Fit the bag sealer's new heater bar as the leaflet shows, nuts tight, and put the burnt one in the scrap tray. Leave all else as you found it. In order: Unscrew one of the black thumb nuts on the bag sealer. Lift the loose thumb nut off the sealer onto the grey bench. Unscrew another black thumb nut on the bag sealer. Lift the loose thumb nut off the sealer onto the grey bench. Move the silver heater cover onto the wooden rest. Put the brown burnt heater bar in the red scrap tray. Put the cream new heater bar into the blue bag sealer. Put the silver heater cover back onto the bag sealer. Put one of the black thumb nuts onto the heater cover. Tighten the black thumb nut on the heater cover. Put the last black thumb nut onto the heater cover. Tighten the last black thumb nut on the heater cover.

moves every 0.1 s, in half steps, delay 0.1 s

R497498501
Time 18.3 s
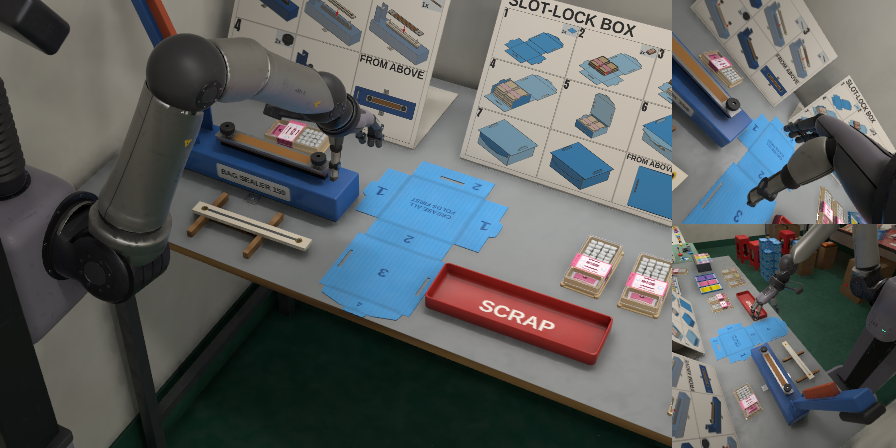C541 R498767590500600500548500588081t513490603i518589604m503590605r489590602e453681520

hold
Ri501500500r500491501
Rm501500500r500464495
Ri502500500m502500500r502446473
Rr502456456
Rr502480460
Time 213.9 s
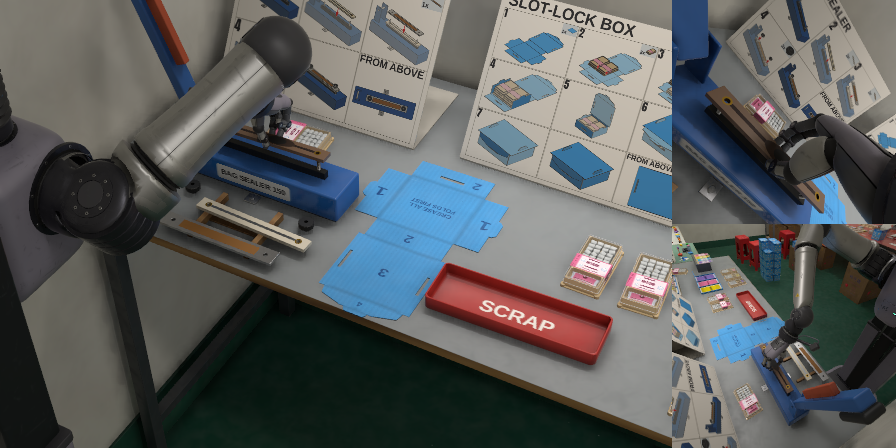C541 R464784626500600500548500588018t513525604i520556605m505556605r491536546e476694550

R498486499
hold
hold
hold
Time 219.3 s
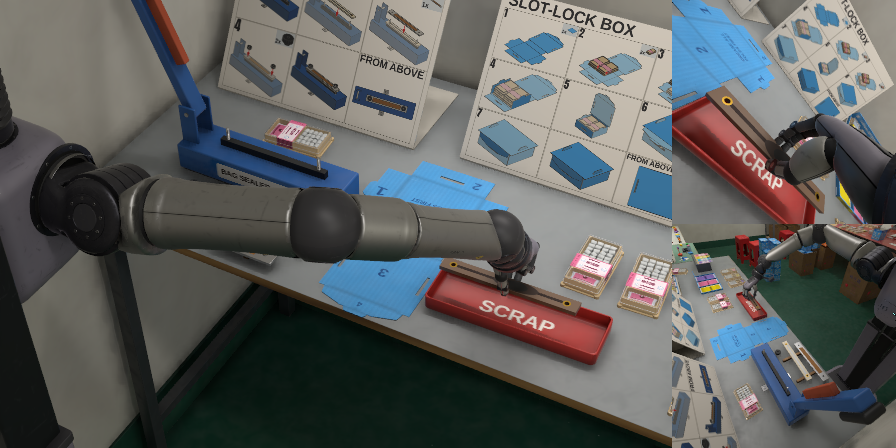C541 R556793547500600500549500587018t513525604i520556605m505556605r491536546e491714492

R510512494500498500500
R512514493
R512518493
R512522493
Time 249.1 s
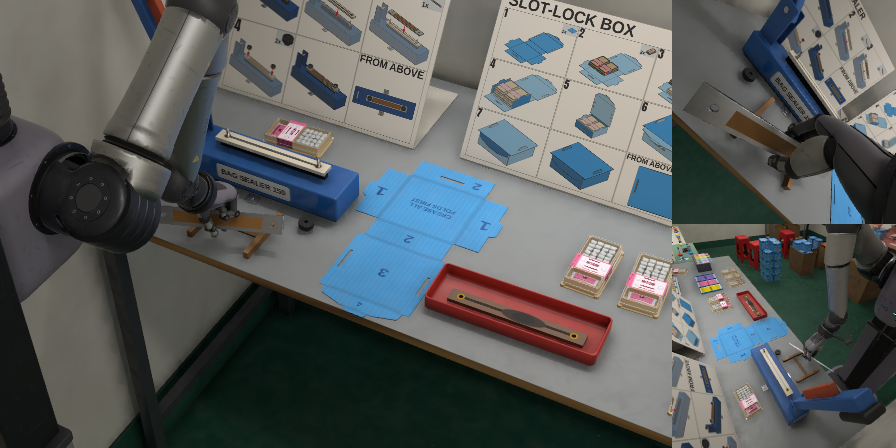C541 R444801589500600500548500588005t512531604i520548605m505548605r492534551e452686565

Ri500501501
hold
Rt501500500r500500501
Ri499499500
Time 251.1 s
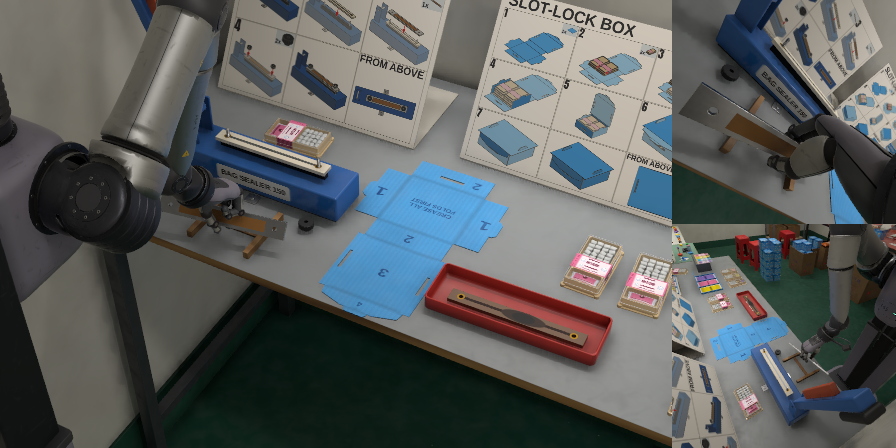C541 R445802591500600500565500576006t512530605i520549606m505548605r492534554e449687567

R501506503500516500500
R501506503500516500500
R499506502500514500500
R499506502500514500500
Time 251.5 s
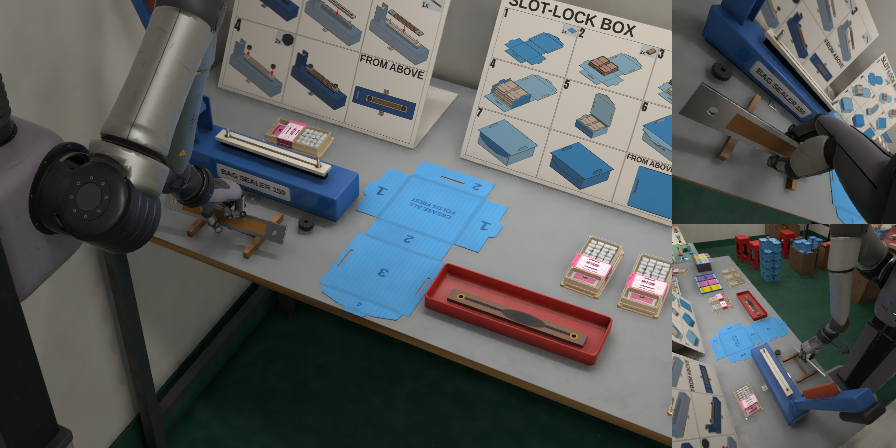C541 R446803592500600500572500570006t512530605i520549606m505548605r492534554e448688568

R499506502500512500500
R500506500500510500500
R500506500
R498504499
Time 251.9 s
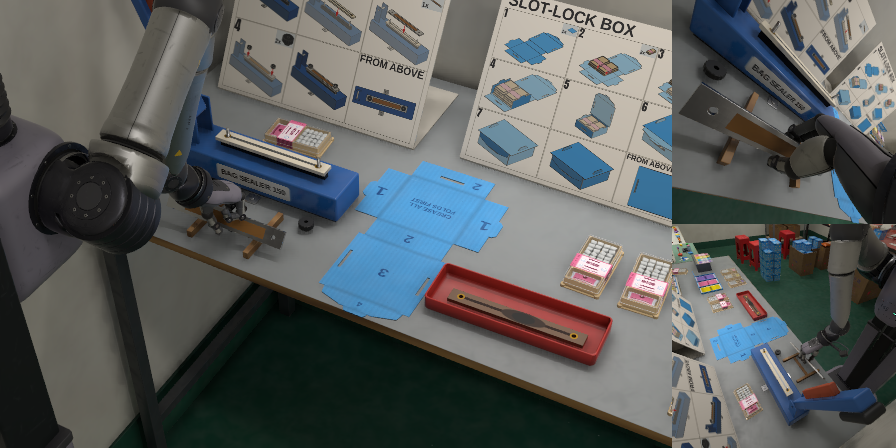C541 R446804593500600500577500564006t512530605i520549606m505548605r492534554e447689569

R498504499
R499504502
R499504502
R500504500
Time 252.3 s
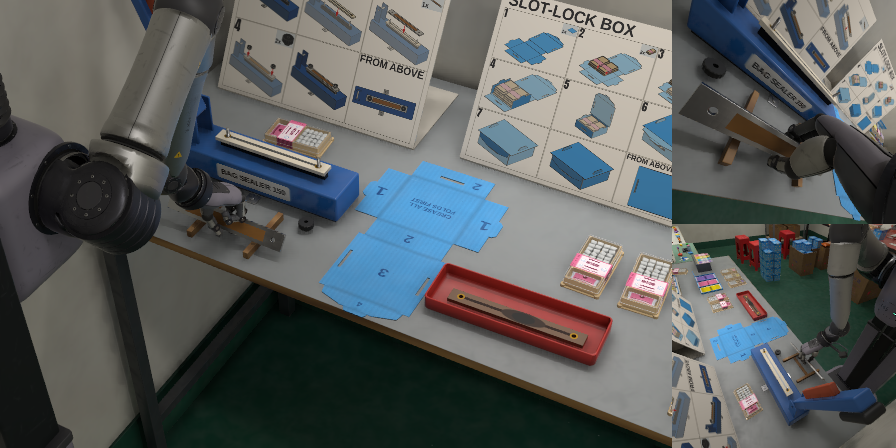C541 R446805593500600500577500563006t512530605i520549606m505548605r492534554e447690570

hold
R498502499
hold
hold
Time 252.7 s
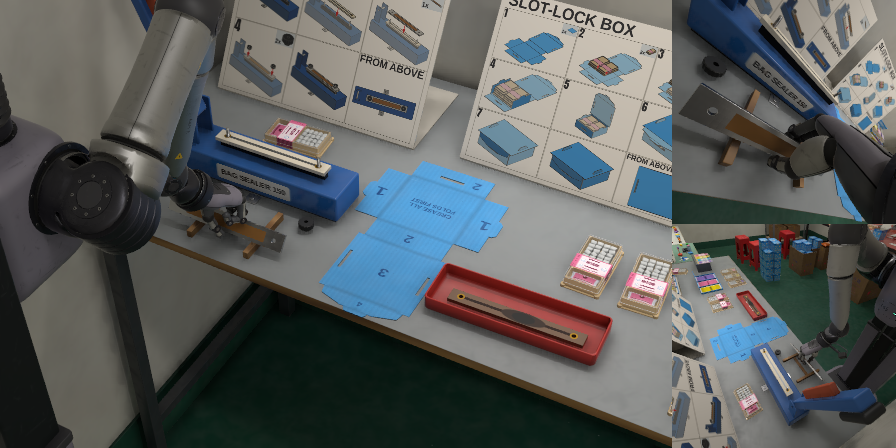C541 R446806593500600500577500563006t512530605i520549606m505548605r492534554e447691570

hold
R498500499
R500502500
hold
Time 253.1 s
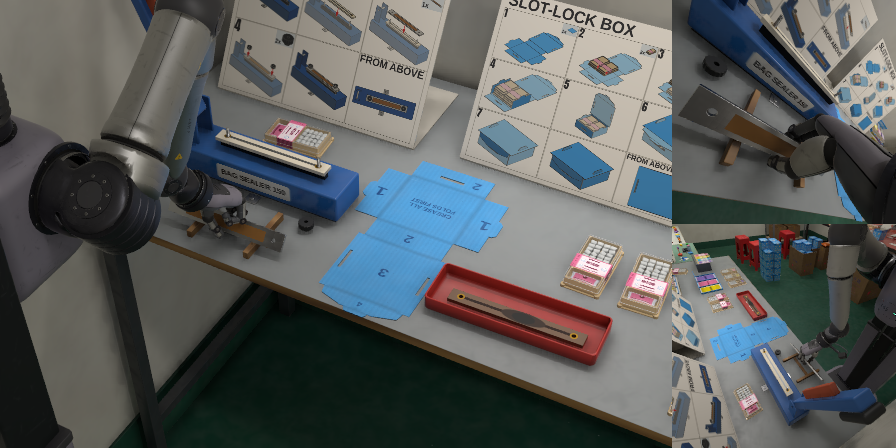C541 R446806593500600500577500563006t512530605i520549606m505548605r492534554e447691570

R499502502
R499502502
R499504502m500500501
Rt500501499m500499500
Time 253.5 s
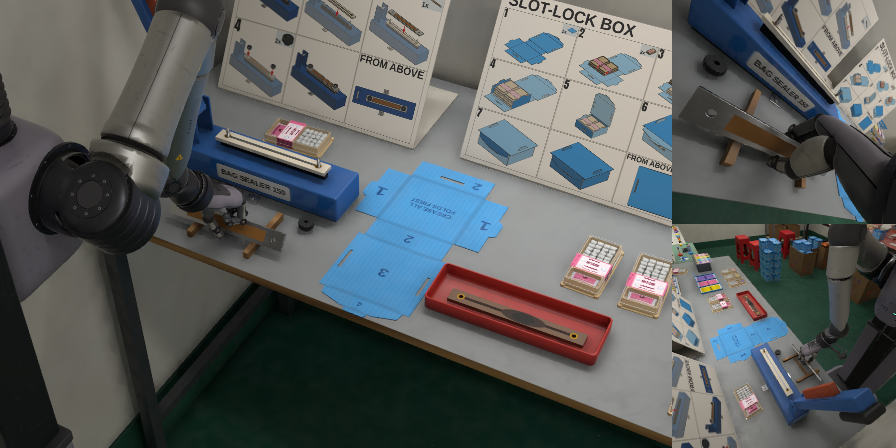C541 R446806593500600500577500563006t512530605i520549606m505548605r492534554e447692571

hold
hold
Rt500501500
hold
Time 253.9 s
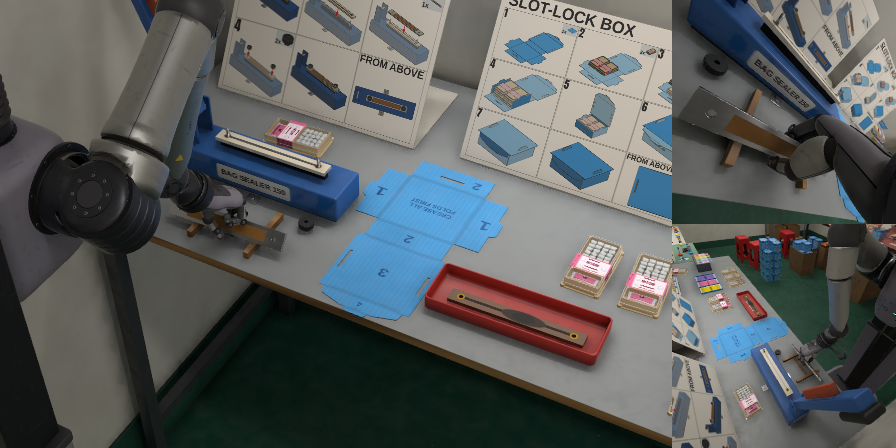C541 R446807593500600500577500563006t512529604i520549606m505547605r492534553e447692571

hold
R500500500500498500500t500501500i500499500
R500500500500496500500t500500499i500499500
R499500502500494500500t500498500i500502500m500502500
R499500502500494500500t500497500i500503500m500503500
R501498503500492500500t500496500i500504500m500505500
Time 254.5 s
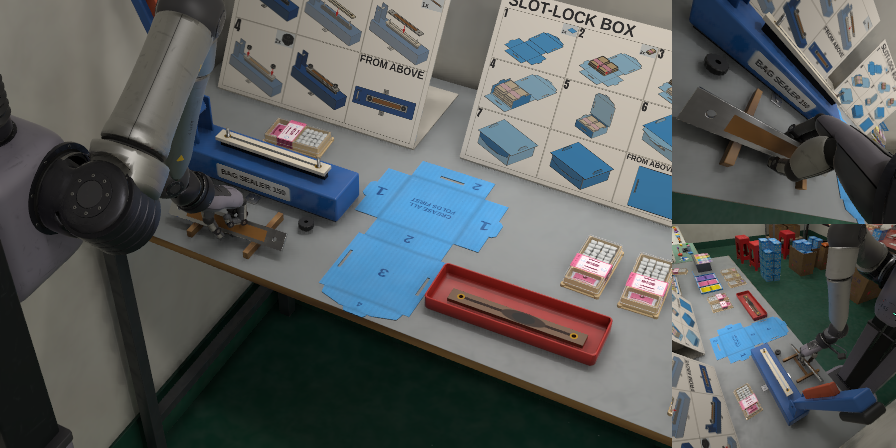C541 R446807593500600500576500565008t511528604i520550606m505548605r492534554e447692571

R501498503500492500500t500492500i500509499m500510500
R503498504501490498500t501484500i500515499m500517500r500500501
R503498504501492498500t501481500i501520499m500520500
R504500506501490498500t501486500i500521500m500515500r500500501
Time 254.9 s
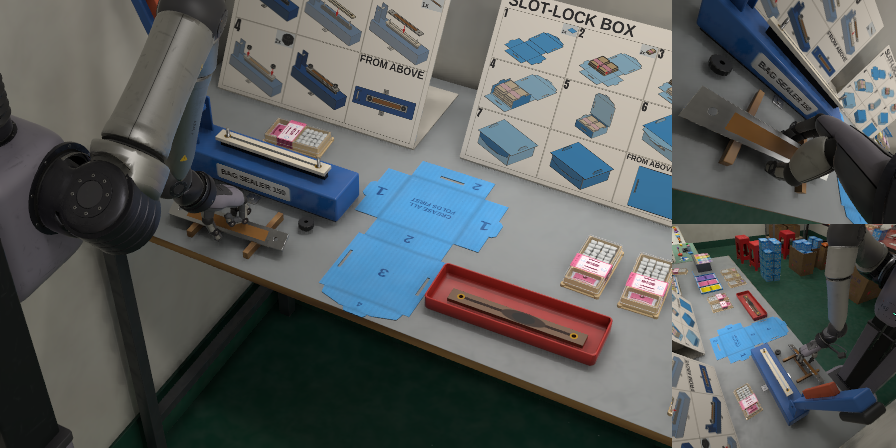C541 R446807593500600499573500568024t512520604i520556605m505558605r492534554e448692571

R504500506500490500500i500513499m500509500r500500501
R502500505500490500500i499502500
R500500504500490500500i500498500
R500500504500490500500i500497501m500500501
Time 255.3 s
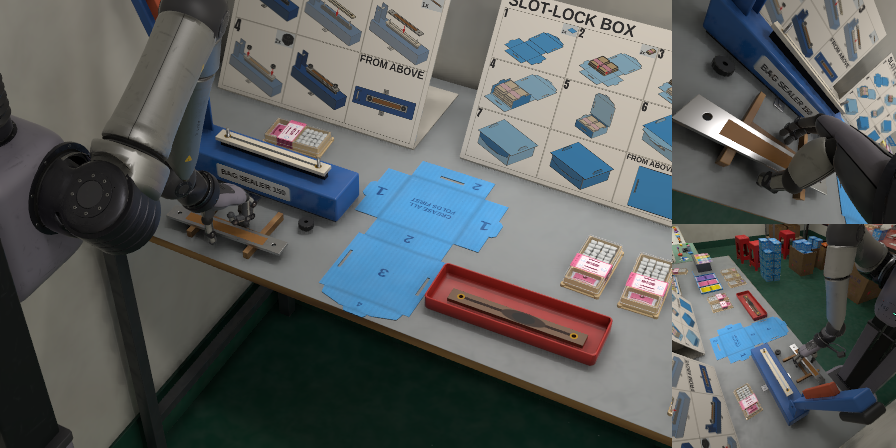C541 R447807594501600500569500572055t513507604i520576605m505573605r492534555e448692570

R500500504500490500500m500499500
R500498504500490500500i500499500
R500498504500490500500
R503498504500490500500
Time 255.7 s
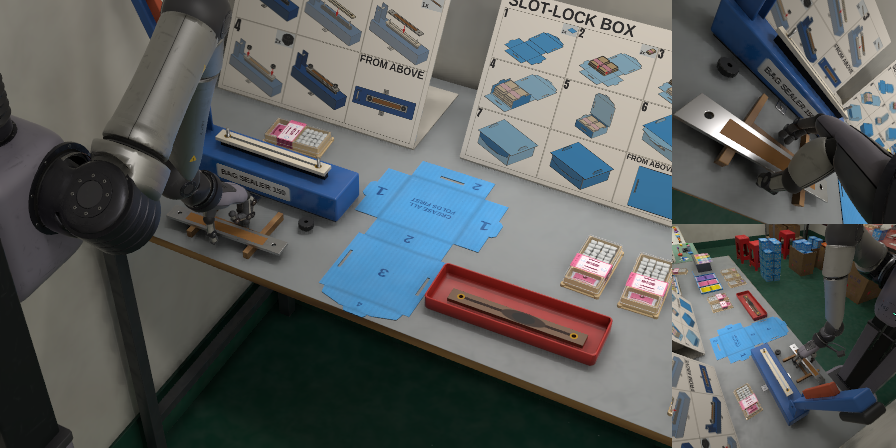C541 R447807595501600500565500576054t513506604i520573605m505573605r492534555e449692570

R503498504500492500500
R501498503500494500500
R499498502500494500500
hold
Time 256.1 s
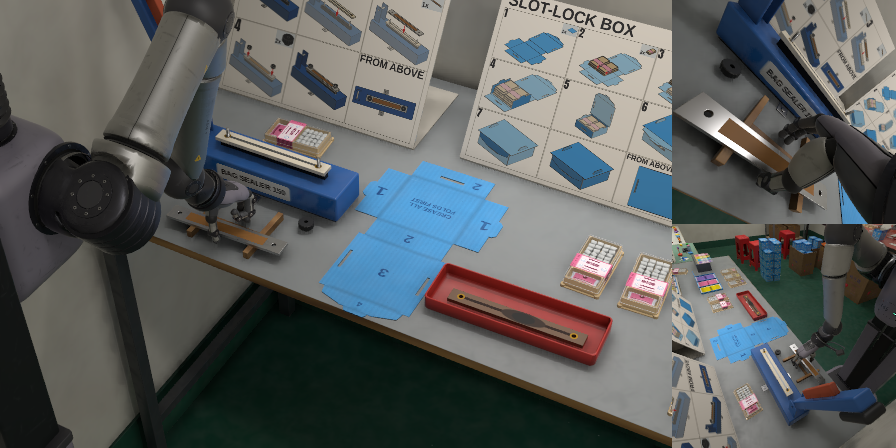C541 R448807596500600500561500579054t513506604i520573605m505572605r492534555e450692569

hold
hold
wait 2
R498498499500496500500t500506500i500494500m500495500
R497496496500492500500
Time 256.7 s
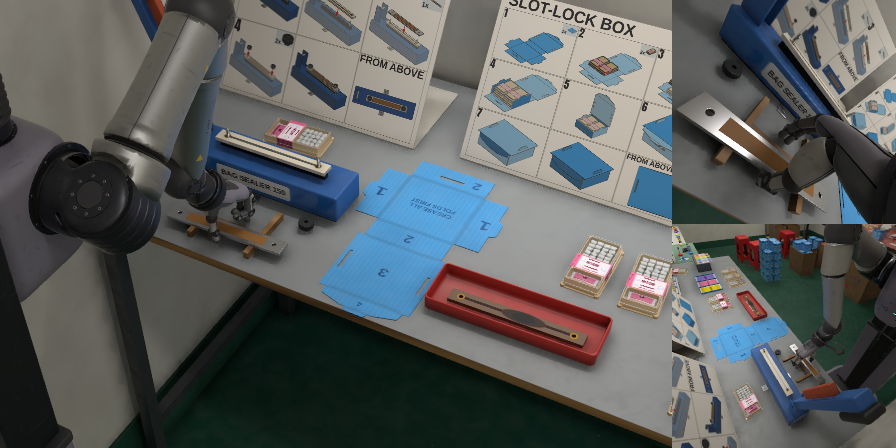C541 R448807596500600500560500580054t513506604i520573605m505572605r492534555e450691569

R497494492500488500500m500495500
R495494491500484500500t500506500i500497500
R496494489500484500500t501515499i499493500m500493499r500500498
R494494488500482500500t501522496i499489499m500489498
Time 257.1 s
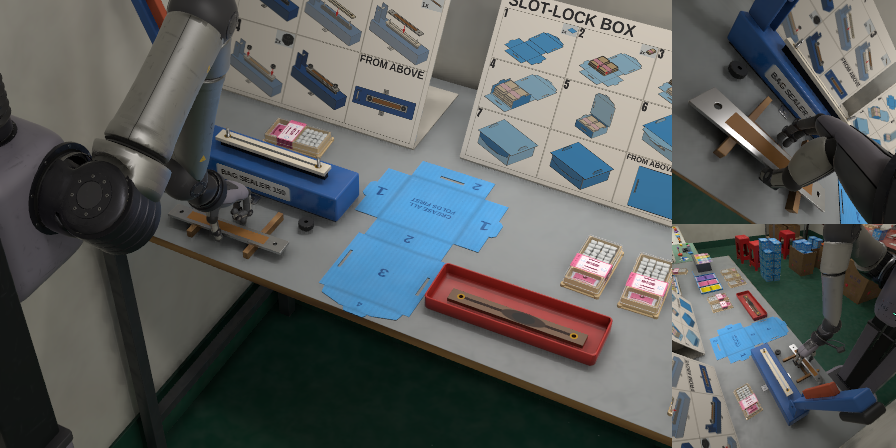C541 R447806595500600500554500584041t513513604i520566605m505567605r492534555e451691568

R495494491500484500500t500496500i500501500m500501500r500500501
R495494493500486500500i501505500
Rt499487501i501506500m500506501
R497496496t500494500i500503500m500502500
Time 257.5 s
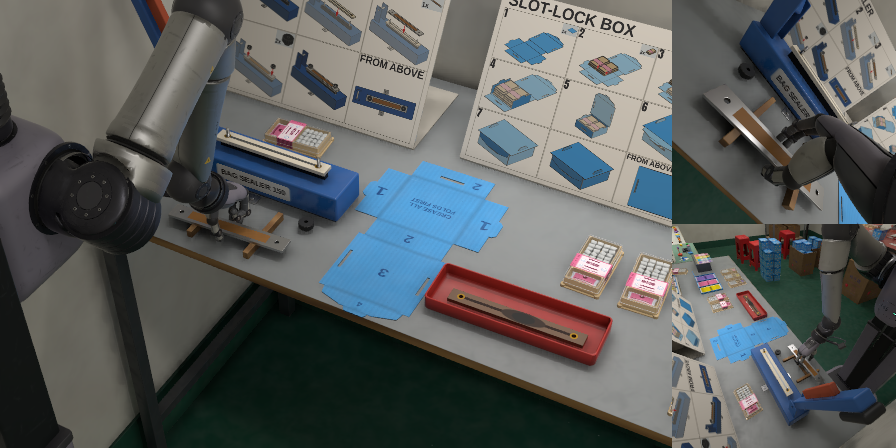C541 R447805594500600500546500589038t513514604i520565605m505566605r492534555e453690567

Rt500499500i500501500
hold
hold
R502500505500496500500
R505500509500494500500
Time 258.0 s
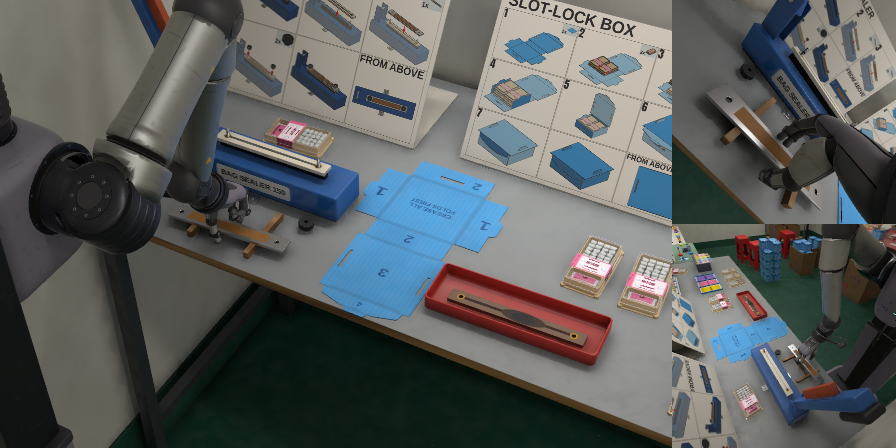C541 R447805593500600500545500589043t513512604i520567605m505567605r492534556e454690567

hold
hold
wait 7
Rt500508500i500493500m500493500
Rt500512500i500488500m500489500
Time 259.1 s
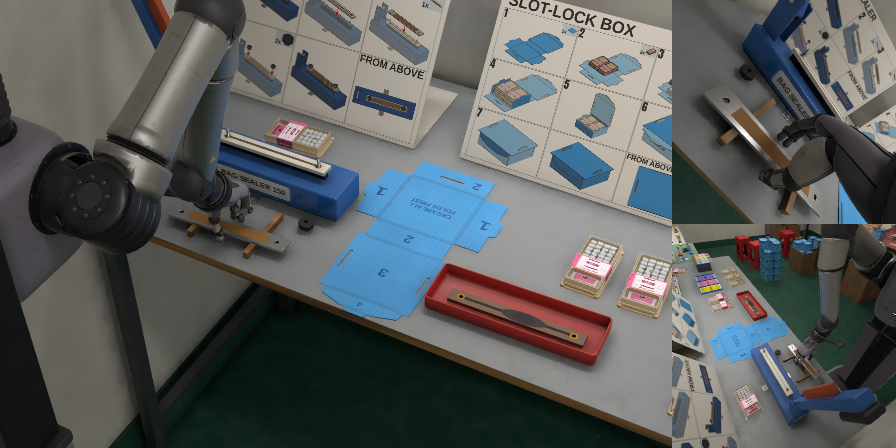C541 R447805594500600500543500590042t513512604i520567605m505567605r492534556e454690566

Rt500509500i500491500m500491500
Rt500505499i500498500m500499500r500500499
Rt501510497i499498499m500498498r500500497
Rt501517495i499494498m500494497
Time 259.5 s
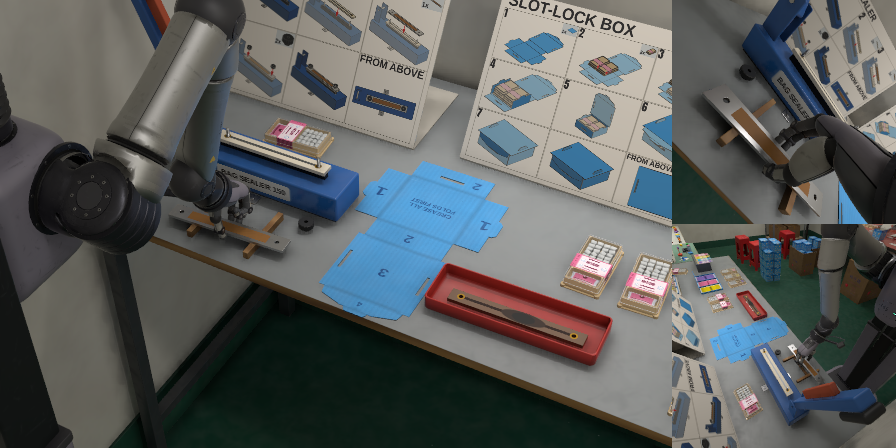C541 R447805594500600500543500590027t513519605i520559605m505559605r492534556e454690566

Ri499493498
Rt501516496i499490498m499491498r500500498
Rr500500498
Rr500500498
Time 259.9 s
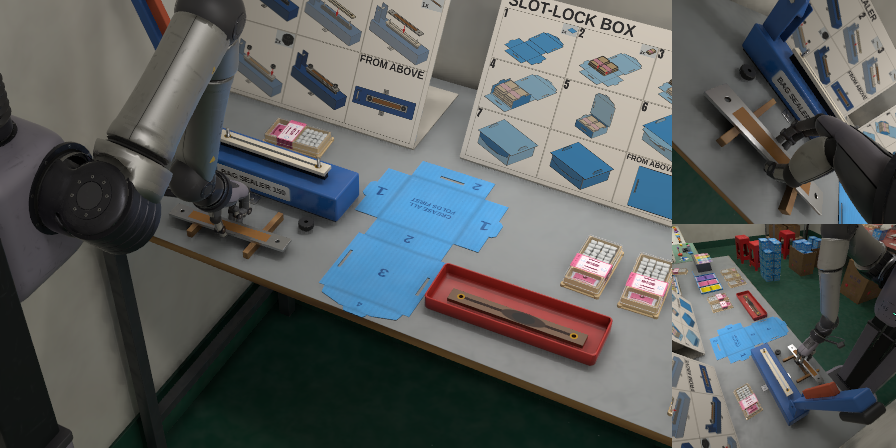C541 R447805594500600500543500590025t513521604i520559605m505559605r492534552e454690566

Rr500500498
hold
Ri499492498r500500498
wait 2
R498496499r500501498
R497492501
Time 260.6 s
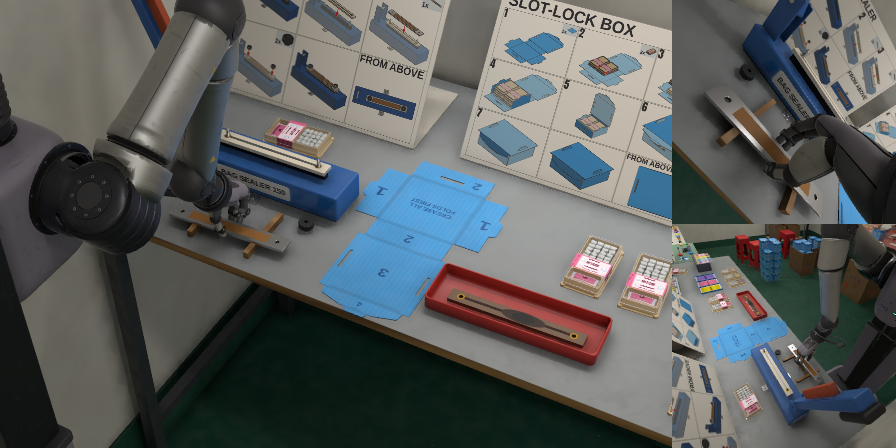C541 R447805594500600500543500590025t513521604i519559605m505559605r492534549e454690566

R497490501
R497486501
R498486499
R498484499
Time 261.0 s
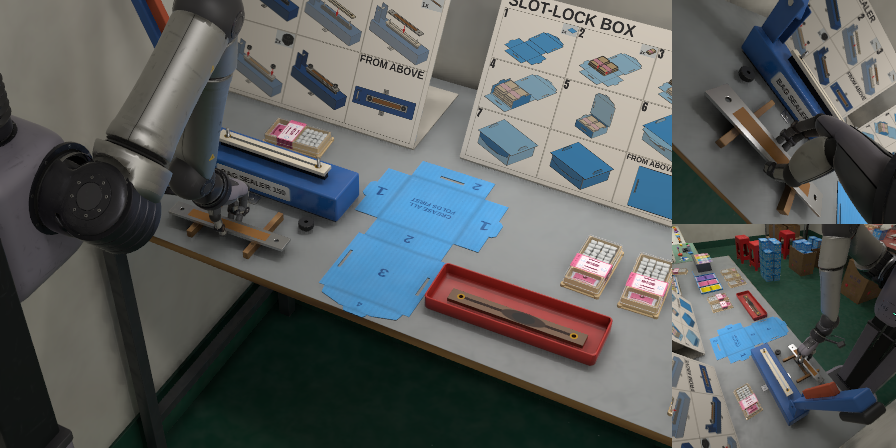C541 R447804594500600500543500590025t513521604i519559605m505559605r492535547e454689566

R498484499
R497486501
hold
hold
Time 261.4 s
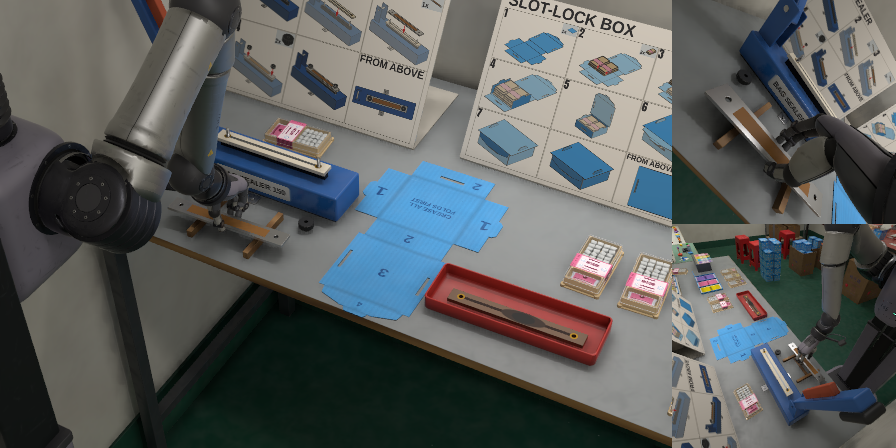C541 R447802594500600500543500590025t513521604i519559605m505559605r492535547e453686564

R500498500
hold
hold
hold
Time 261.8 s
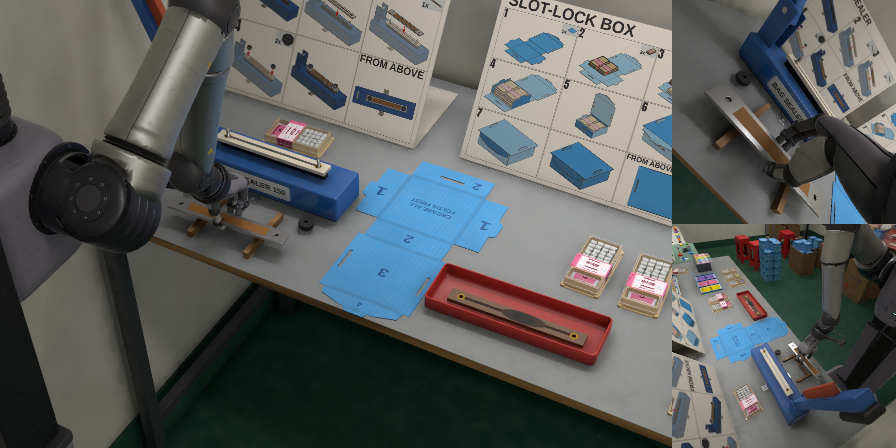C541 R447801595500600500543500590025t513521604i519559605m505559605r492535547e453686564

R499490502
R498480504
R499470506
R501464507
R501458507500502500500
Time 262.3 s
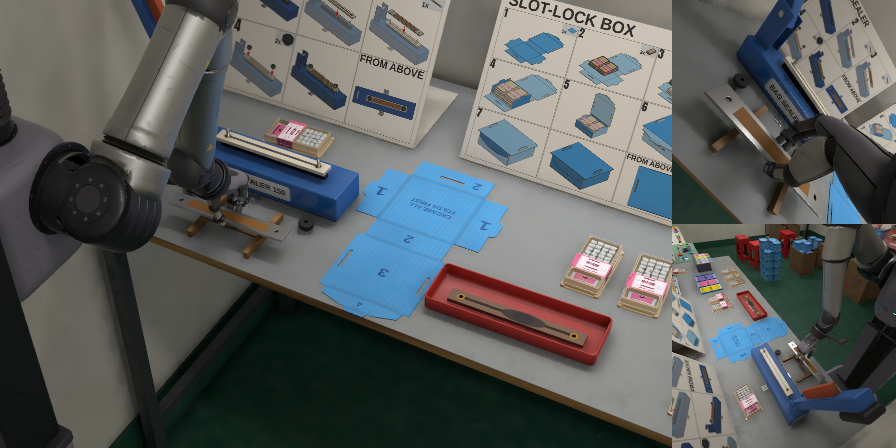C541 R447798595500600500543500590025t513521604i519559605m505559605r492535547e451682562

R504452506
R503448508
R503446508500502500500e481456462
R506444512
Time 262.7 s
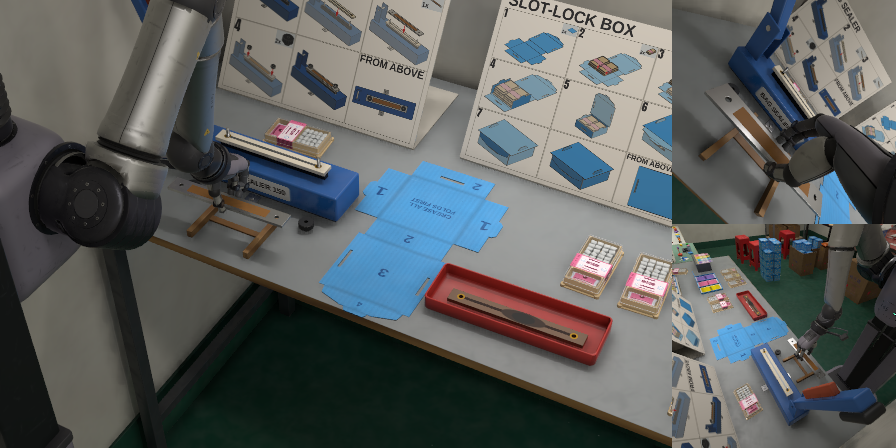C541 R448792596500600500544500590025t513521604i519559605m505559605r492535547e449677558

R508444515500502500500
R516448526500502500500
R522456537t500516496r499501500
R526470548500502500500
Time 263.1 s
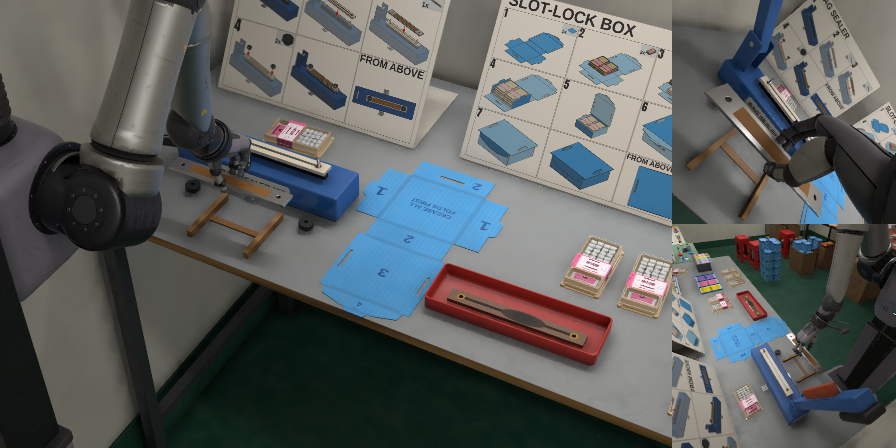C541 R450783599500600500545500590025t513521604i519559605m505559605r492535547e445670552

R528482553
R527492555501502498500
R527496555501502498500
R528498553
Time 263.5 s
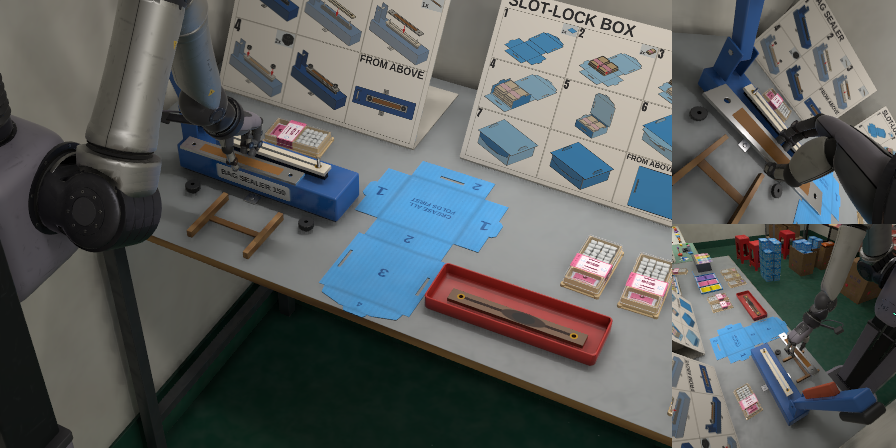C541 R454779607500600500545500589025t512521604i519559605m505559605r491536547e442669552

R529498554500502500500
R529498551
R527500551
R524502547
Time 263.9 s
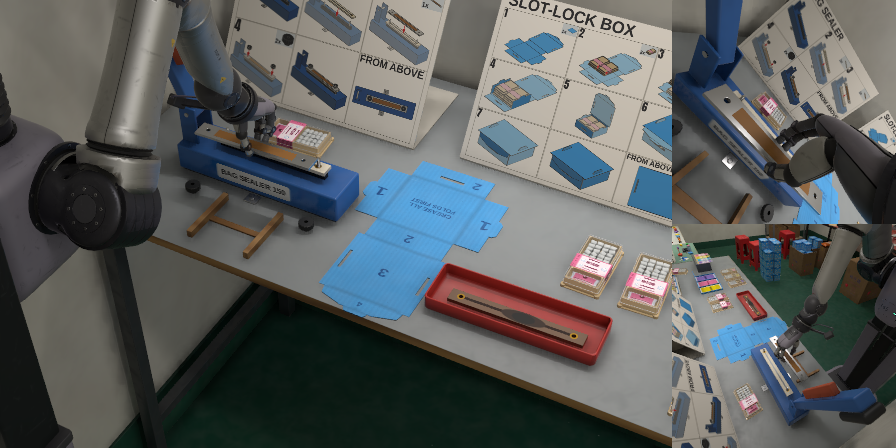C541 R459779616500600500546500589025t512521604i519559605m505559605r491536547e440672557

R523506544
R518512536
R513518528
R507524517
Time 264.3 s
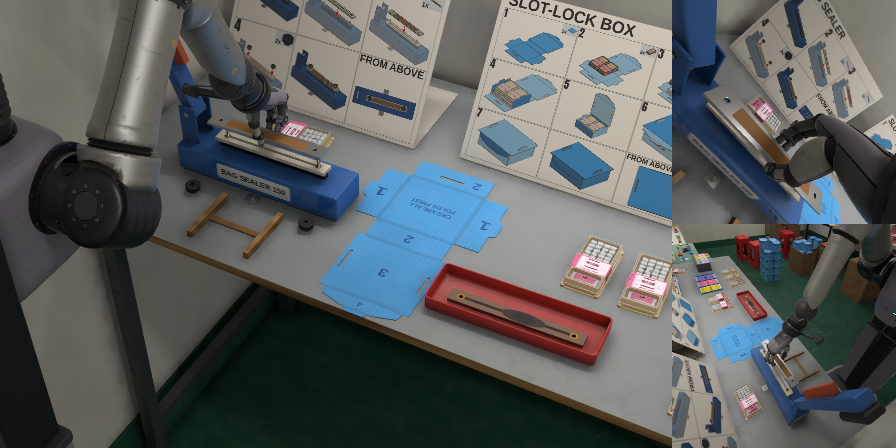C541 R463780624500600500546500589025t512521604i519559605m505559605r491536547e440676561

R503524508
hold
R498508499
hold
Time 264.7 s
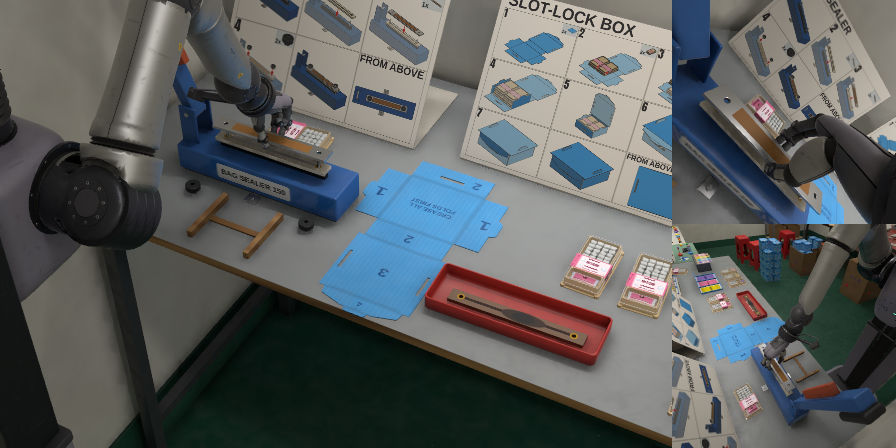C541 R464784626500600500546500589025t512521604i519559605m505559605r491536547e442680564

hold
Rt502516495m500492497
hold
hold
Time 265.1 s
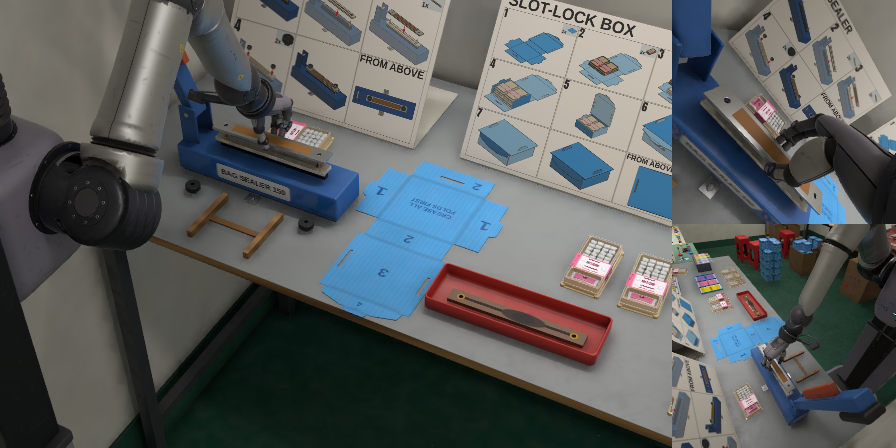C541 R464785626500600500546500589025t512521604i519559605m505559605r491536547e442680564

hold
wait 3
R497500501500504500500
R497502501
R496502503
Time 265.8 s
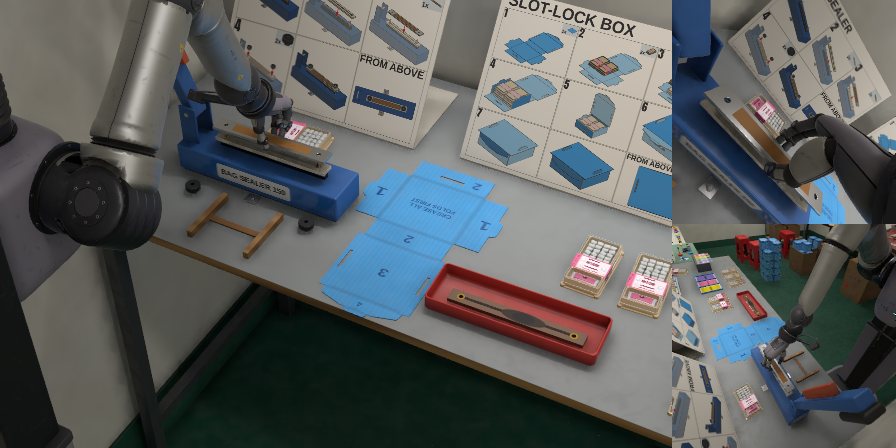C541 R464785626500600500547500588025t512521604i519559605m505559605r491536547e442680564

R497500501501502498500
hold
hold
hold
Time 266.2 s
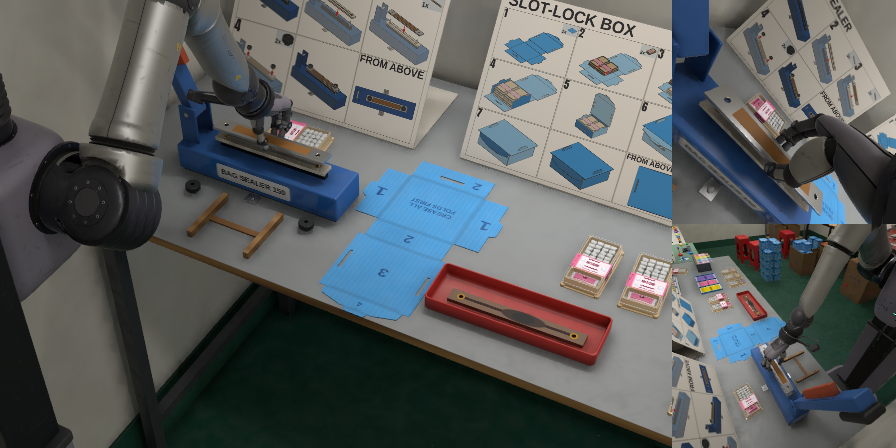C541 R464785626501600500548499588025t512521604i519559605m505559605r491536547e441680565

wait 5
R500500500
hold
R500502500
R500504500
R497504501
R497504501
